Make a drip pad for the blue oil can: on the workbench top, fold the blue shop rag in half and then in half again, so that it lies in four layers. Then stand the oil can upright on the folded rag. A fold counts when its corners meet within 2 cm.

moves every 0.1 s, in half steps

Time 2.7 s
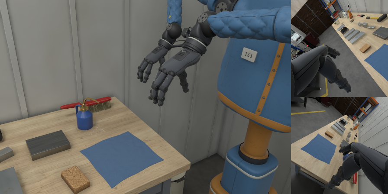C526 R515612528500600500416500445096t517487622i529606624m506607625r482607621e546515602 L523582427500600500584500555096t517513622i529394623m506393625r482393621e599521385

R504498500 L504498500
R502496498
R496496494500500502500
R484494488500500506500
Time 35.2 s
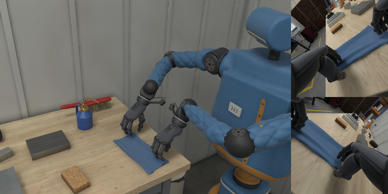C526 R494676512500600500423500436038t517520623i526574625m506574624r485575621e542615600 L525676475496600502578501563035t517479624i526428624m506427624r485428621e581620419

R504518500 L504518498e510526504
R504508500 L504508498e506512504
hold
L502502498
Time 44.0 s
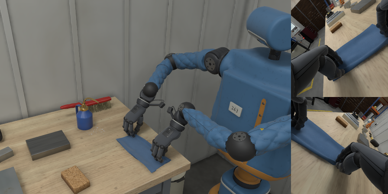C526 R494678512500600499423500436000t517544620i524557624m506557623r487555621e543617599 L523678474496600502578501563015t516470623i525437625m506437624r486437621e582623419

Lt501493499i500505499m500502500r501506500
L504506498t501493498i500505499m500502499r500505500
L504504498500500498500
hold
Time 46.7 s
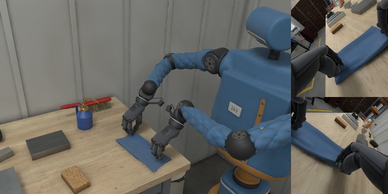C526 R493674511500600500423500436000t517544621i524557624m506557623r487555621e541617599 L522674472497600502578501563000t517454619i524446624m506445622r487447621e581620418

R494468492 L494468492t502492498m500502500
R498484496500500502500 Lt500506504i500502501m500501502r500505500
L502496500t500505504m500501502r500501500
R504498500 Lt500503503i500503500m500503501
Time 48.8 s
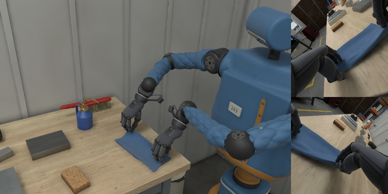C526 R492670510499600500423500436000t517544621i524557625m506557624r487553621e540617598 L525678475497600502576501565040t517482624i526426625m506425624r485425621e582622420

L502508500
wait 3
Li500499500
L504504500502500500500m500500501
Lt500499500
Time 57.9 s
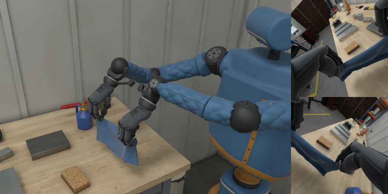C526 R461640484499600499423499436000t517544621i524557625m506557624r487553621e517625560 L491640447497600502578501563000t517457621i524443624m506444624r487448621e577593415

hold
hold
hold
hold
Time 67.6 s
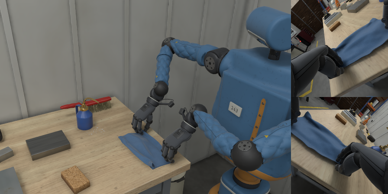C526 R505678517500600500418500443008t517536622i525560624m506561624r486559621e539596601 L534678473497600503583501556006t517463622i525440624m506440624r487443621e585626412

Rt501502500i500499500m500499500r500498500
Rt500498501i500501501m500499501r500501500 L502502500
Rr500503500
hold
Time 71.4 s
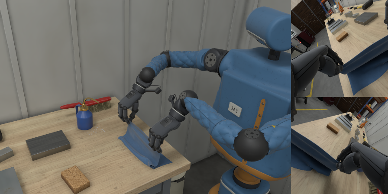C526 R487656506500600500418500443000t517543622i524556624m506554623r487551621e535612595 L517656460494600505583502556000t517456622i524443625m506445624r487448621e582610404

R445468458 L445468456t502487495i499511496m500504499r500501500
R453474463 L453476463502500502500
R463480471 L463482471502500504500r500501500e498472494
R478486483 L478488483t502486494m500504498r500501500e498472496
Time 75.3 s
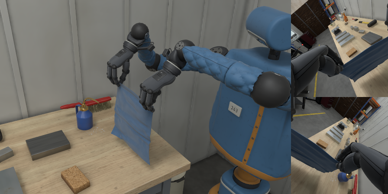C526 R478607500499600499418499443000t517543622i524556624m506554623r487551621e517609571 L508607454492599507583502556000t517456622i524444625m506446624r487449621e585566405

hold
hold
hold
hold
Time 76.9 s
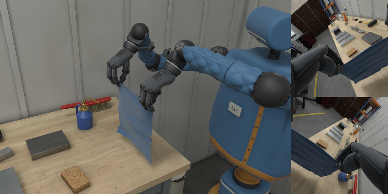C526 R478608500499600499418499443000t517543622i524556624m506554623r487551621e517609571 L508607454492599507583502556000t517456622i524444625m506446624r487449621e585566405

hold
hold
R492496492 L494496492
R480498483 L482498483
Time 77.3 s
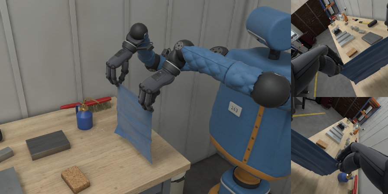C526 R477607499499600499418499443000t517543622i524556624m506554623r487551621e516609570 L507607453492599507583502556000t517456622i524444625m506446624r487449621e585566405

R471500475 L469500475
R461500471 L461500471
R457498469 L459500469
R457500469 L459502467
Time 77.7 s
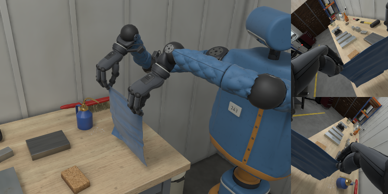C526 R467608493500600499418499443000t517543622i524556624m506554623r487551621e513609562 L498608447493599507583502556000t517456622i524444625m506446624r487449621e583568406

R457500469 L457500467
R459498469 L459500469
R467498473 L467500473
R475498479 L473500477
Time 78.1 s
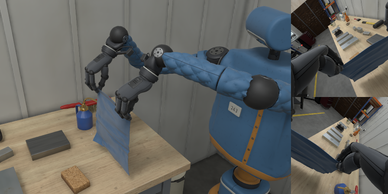C526 R458609486500600499418499443000t517543622i524556624m506554623r487551621e510608554 L488608441493599507583502556000t517456622i524444625m506446624r487449621e581571410

R482498485 L482498483
R488498490 L490498490
L496498494
R502496498
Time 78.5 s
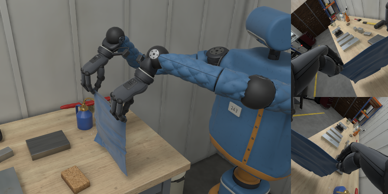C526 R455609484499600499418499443000t517543622i524556624m506554623r487551621e509607551 L485609439493599507583502556000t517456622i524444625m506446624r487449621e580572413

L504496498500500500500
hold
hold
R504496500502498500500
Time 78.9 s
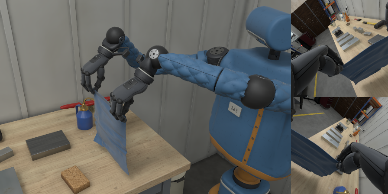C526 R455609484499600499418499443000t517543622i524556624m506554623r487551621e509607551 L485609439493599507583502556000t517456622i524444625m506446624r487449621e580572413

hold
R504496500500500500500
L506496500
hold
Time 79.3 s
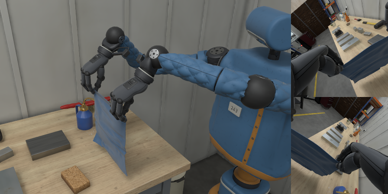C526 R455609484499600500418499443000t517543622i524556624m506554623r487551621e509607550 L486608439493599507583502556000t517456622i524444625m506446624r487449621e580572413

hold
hold
R514502506 L514504502
R524510513 L526510511
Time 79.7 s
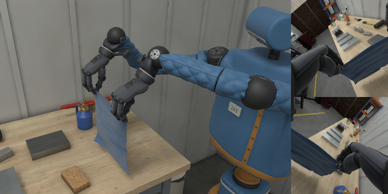C526 R457610485499600500418499443000t517543622i524556624m506554623r487551621e510608551 L487610440493599507583502556000t517456622i524444625m506446624r487449621e581572412

R535516521 L537518519
R545520529 L545522525
R551526534 L551526532498500500500
R553530536 L555530534
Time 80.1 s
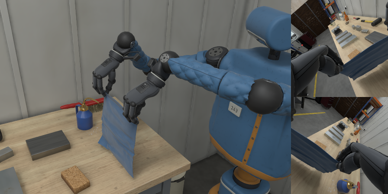C526 R466615492499600500418499443000t517543622i524556624m506554623r487551621e513612561 L497615446492599506583503556000t517456622i524444625m506446624r487449621e582572406

R553536536 L555536534
R553542534 L553542532
R551546532 L553548532
R551548532 L551548530e496528492
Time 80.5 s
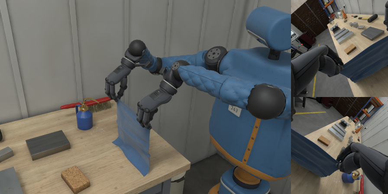C526 R477626499499600500418499443000t517543622i524556624m506554623r487551621e520616575 L508626454492599506583503556000t517456622i524444625m506446624r487449621e583574403

R549550533e542490569 L549548529e492548492
R547550533 L549550529e492548498
R547550531 L549550531e494536502
R549550531 L549550529e494546502
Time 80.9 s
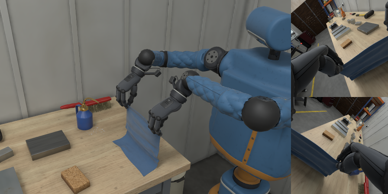C526 R488637506499600500418499443000t517543622i524556624m506554623r487551621e530611591 L518637461492599506583503556000t517456622i524444625m506446624r487449621e581583402

R547550531500502500500 L549550527e494556504
R545548529 L547548527e494546510
R543544527e529358527 L545544527e496540512
R543540527e522384509 L543542525e496552514
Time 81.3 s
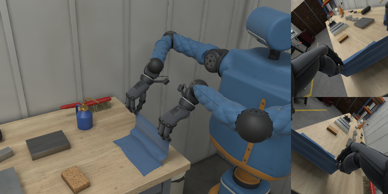C526 R497648513499600500418499443000t517543622i524556624m506554623r487551621e538587601 L528648467492600506583503556000t517456622i524444625m506446624r487449621e580593404

R537532525 L535532521e498544512
R529524521498500500500 L530524517e498526512
R522516515 L522516513
R516510510 L516512508
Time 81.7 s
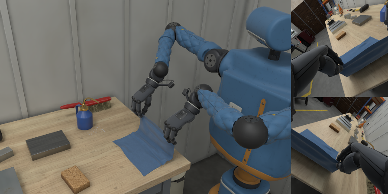C526 R503654516499600499418499443000t517543622i524556624m506554623r487551621e542576601 L533654471492600506583503556000t517456622i524444625m506446624r487449621e580600406

R510504506 L512506504
R504500502
R502498500
L502496498
hold
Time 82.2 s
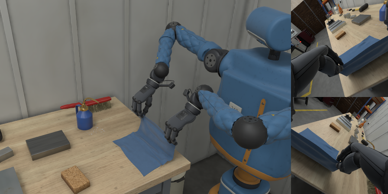C526 R503654517499600499418499443000t517543622i524556624m506554623r487551621e542575601 L534654471493600506583503556000t517456622i524444625m506446624r487449621e580601407

R496498496502500500500 L496496494
R484498486504500498500 L482498483502500498500
R471500477504500496500 L469500473504500494500
R463502475504500494500 L461502467504500492500
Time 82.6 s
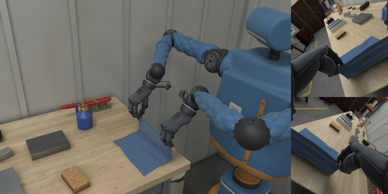C526 R498655513501600502418502443000t517543622i524556624m506554623r487551621e539586601 L529655467496600508583499556000t517456622i524444625m506446624r487449621e580600405

R461504473506500492500e477656475 L457502465504500490500
R457510469506500490500e471652449 L453508463506500490500
R451516461508500488500e462624427 L449516458508500488500
R451524459510500488500e460592419 L449524456508500488500
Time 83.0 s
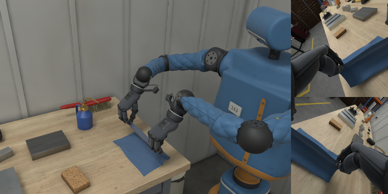C526 R488658506511599507418513444000t516543622i524556624m506554623r487551621e533617591 L517658460505599513583488555000t517456622i524444625m506446624r487449621e581601402

R453530461510500488500 L451532459508500488500
R459536467508500488500 L457538465508500488500
R463538473508500488500 L463540471508500488500
R469538479508500490500 L471540475508500490500
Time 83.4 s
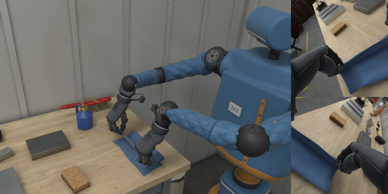C526 R479667499521597514421525445000t516543622i524556624m506554623r487551621e526628575 L508667453515597520581477554000t517456622i524444625m506446624r487449621e581605404

R477536481506500494500 L477538479506500492500
R484530486 L482530483
R490524492502500500500 L490524490502500498500
R494518496 L494518494
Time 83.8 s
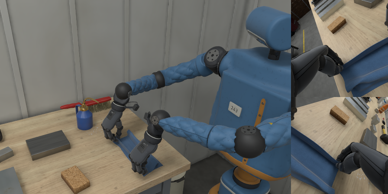C526 R475674496524596517421529445000t516543622i524556624m506554623r487551621e524632568 L504674450518596523580472553000t517456622i524444625m506446624r487449621e581609407

R496514496500500500500 L498516494
L500510496
R502500500500500500500
hold
hold
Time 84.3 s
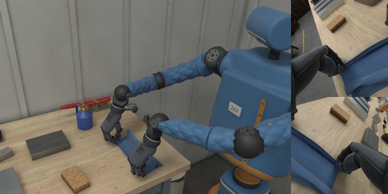C526 R474676496524596517422529445000t516543622i524556624m506554623r487551621e524632566 L504676449518596522580473553000t517456622i524444625m506446624r487449621e581610408

R506486502498500502500 L508486502498500504500
R508474506496498506500 L514476506494498510500
R512462508496498508500 L520464511490498514500e505490482
R512452510494500510500 L524454513488498516500e504496484
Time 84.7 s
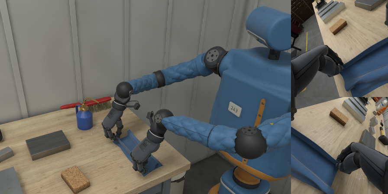C526 R475672497520597514421525444000t516543622i524556624m506554623r487551621e525631570 L505671451512598518581480555000t517456622i524444625m506446624r487449621e581609406

R510444510494500510500 L522444513490498516500e502496488
R510438506492498510500 L518438509490498514500e500484492
R506430504492498512500 L512432504492500512500e496472494
R504426504492500514500 L506426502492500510500e496460496
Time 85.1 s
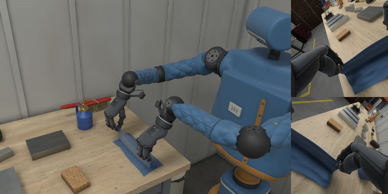C526 R477659498512599508420515442000t516543622i524556624m506554623r487551621e525626576 L508658453500599510582494557000t517456622i524444625m506446624r487449621e582605403

R504420502490500514500 L504420500494500508500e494446498
R502414500490500514500 L502412498496500506500
R502414500492500514500 L502410496496500504500
R498412498494500510500 L498410494498500504500
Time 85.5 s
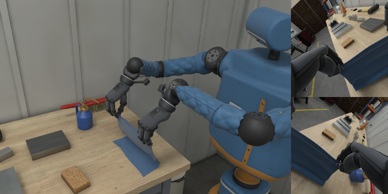C526 R476641498501600501419502441000t516543622i524556624m506555623r487551621e524621579 L508640453495600506582501557000t517456622i524444625m506446624r487449621e581593402

R492412494 L494412492
R484414488 L486416486e504436506
R477416481 L477420479e504428512
R469420477 L469422475
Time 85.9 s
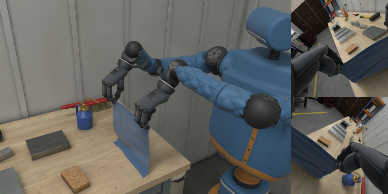C526 R473623495500600500419500441000t516543622i524556624m506555623r487551621e518616571 L504621450494600506582501557000t517456622i524444625m506446624r487449621e582579403

R459428471500500502500 L461432469
R453440465 L453444463498500502500e501466524
R449458460 L449460458498500508500e503472518
R447474460 L449472458500500516500e500492508
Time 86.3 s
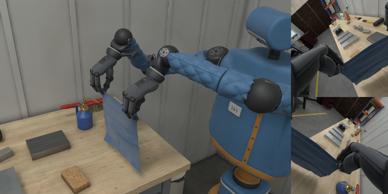C526 R462611488500600500419500441000t516543622i524556624m506555623r487551621e511610556 L493609443492600505582504557000t517456622i524444625m506446624r487449621e582571408

R445484460 L449484458499500520500e498512500
R445488460 L451490457499500522500
R451494463 L455496461499500518500
R457496467 L459500463500500514500
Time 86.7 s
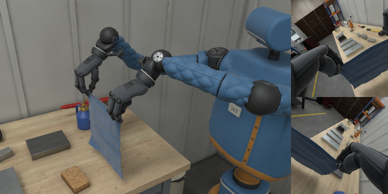C526 R449609479500600500419500441000t516543622i524556624m506555623r487551621e508605543 L481607434479598505581515557000t517456622i524444625m506446624r487449621e581573408

R459498471 L461500467498502514500
R461498473 L465500469498502512500
R469498477 L471502473500500510500
R477500481 L477502477500500508500
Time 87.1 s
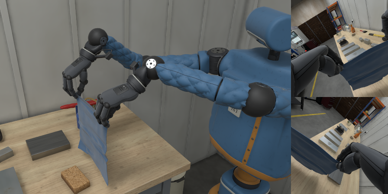C526 R441609473500600500419500441000t516543622i524556624m506555623r487551621e507600534 L472607428471596505580522556000t517456622i524444625m506446623r487449621e580576410

R482500487 L484500484500500506500
R488500492 L492500488
L498502492
hold
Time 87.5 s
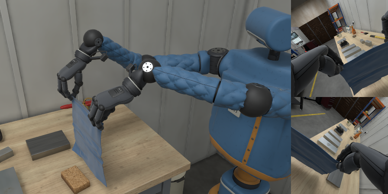C526 R437609470500600500419500441000t516543622i524556624m506555623r487551621e507598530 L469607425469595505580523556000t517456622i524444625m506446623r487449621e579577412

L504500498
hold
L506500498
R510502506500502500500 L514504502
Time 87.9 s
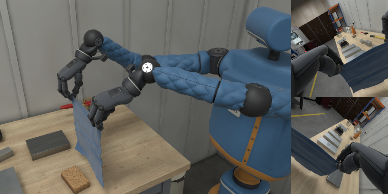C526 R437609470499600500419499441000t516543622i524556624m506555623r487551621e507598531 L469607425469595505580524556000t517456622i524444625m506446623r487449621e579578412

R520508513 L522512509
R531516521 L533518519498500498500
R541524529 L543524525498500494500
R549530533 L549530531500498488500
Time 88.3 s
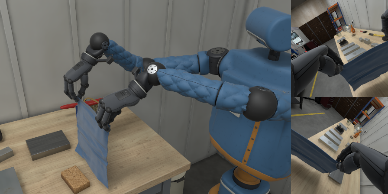C526 R443613475499600500419499442000t516543622i524556624m506555623r487551621e508605538 L475612430470595504580523556000t517456622i524444625m506446623r487449621e581578407

R553534536 L551534532502498484500
R555540536e516538563 L551538534502500484500
R555544534e520534565 L551544532500500484500
R553546534 L551548532500500484500
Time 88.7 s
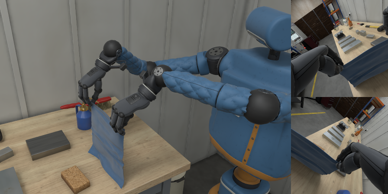C526 R454622482499600500419499442000t516543622i524556624m506555623r487551621e511614552 L486621437482598504581513557000t517456622i524444625m506446623r487449621e581579404

R551548534 L549550531500500486500
R551550534 L547550531500500486500
R551550534 L549550531500500486500
R551552534 L549550531e496542496
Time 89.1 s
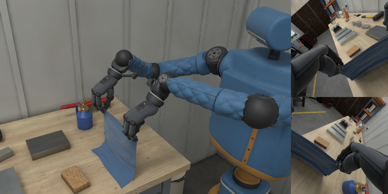C526 R465634490499600500419499442000t516543622i524556624m506555623r487551621e517620566 L496633445492600505582504557000t517456622i524444625m506446623r487449621e581582404

R551552534 L549550529500500496500e496552494
R549552531 L549550529e500542494
R549550531 L547550531e500540498
R551548534498500502500 L549552531500500502500e502552496
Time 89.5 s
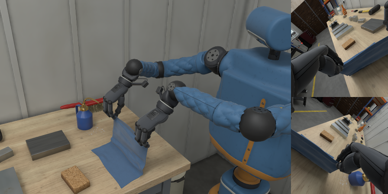C526 R475646497499600500419499442000t516543622i524556624m506555623r487551621e525622579 L506645452493600505582503557000t517456622i524444625m506446623r487449621e581592402

R551548536496502506500 L551550532498500502500e502550500
R551546536494502510500 L551548532496500504500e502554506
R551544536490500512500 L551550532496500506500e502556510
R551544534490500514500 L549550531496500506500e504552512
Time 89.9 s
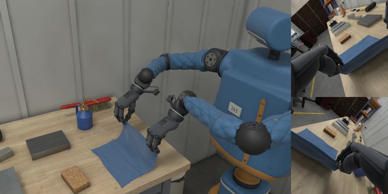C526 R485656504492599494418490443000t516543622i524556624m506555623r487551621e536614595 L517657459490599503582507557000t517456622i524444625m506446623r487449621e581604403

R549544533492500512500 L547546529496500506500e506558516
R549546531494500512500 L545546527496500506500e507554518
R549546527494498510500 L543544525496500506500e507552520
R547540527492498510500 L543540525496500506500e511554520
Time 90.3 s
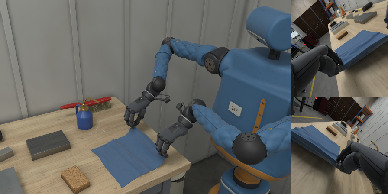C526 R495667511482598489420479444000t516543622i524556624m506555623r487551621e538593600 L526667466485599499582513556000t517456622i524444625m506446623r487449621e583616407

R545538527492500508500 L541536525496500504500e509548522
R537528525494500508500 L535528523496500504500e509538520
R531522521496500506500 L528522517e514540516
R524516515498500504500 L522516511500500502500e512530512
